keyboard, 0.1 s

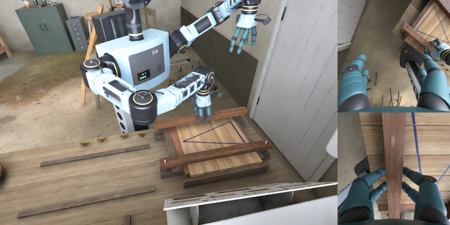R 125 581 691, 0 100 -1, 18 -1 -98, 25, tips 18 -20 130, 19 22 131, -19 21 131, -19 -20 130. L 318 304 845, 0 100 0, -71 0 -70, 112, tips 19 66 131, 19 -66 131, -19 -66 131, -19 66 131. Base. Camera 676, -4 62 78, 100 6 0

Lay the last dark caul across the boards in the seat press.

R> f2 s1 x15
